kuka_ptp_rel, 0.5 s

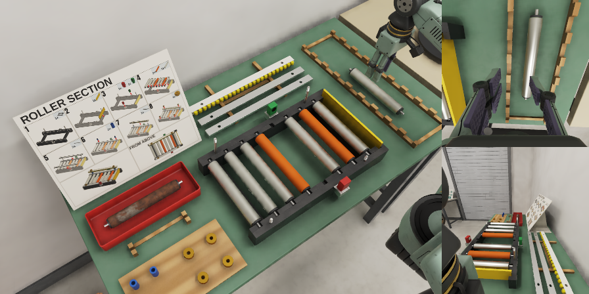R joints 81 104 -77 81 103 -105 0, 660 -350 987, 0 0 -100, 6 -100 0, 46. Torso joints 618. Base. Camera 236 486 1815, 46 -29 -84, -55 -84 -2

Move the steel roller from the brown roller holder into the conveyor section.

PTP_REL {A1 0.64, A2 -4.26, A3 -4.55, A4 -2.25, A5 -3.97, A6 4.73, A7 -1.98}
SET_torso({t1 -1.4})
